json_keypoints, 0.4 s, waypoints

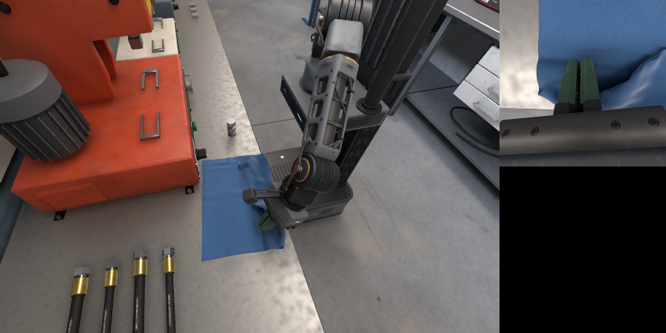R 423 511 29, 48 7 -87, 15 -99 0, 2. Camera 525 728 578, -15 -58 -80, -97 24 1
{"arm": {"points": [365.2, 502.5, 133.5, 421.8, 522.3, 29.0, 425.0, 500.7, 28.9]}}

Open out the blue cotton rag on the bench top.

{"arm": {"points": [383.3, 503.7, 146.5, 439.9, 528.5, 43.2, 444.7, 509.0, 43.1]}}
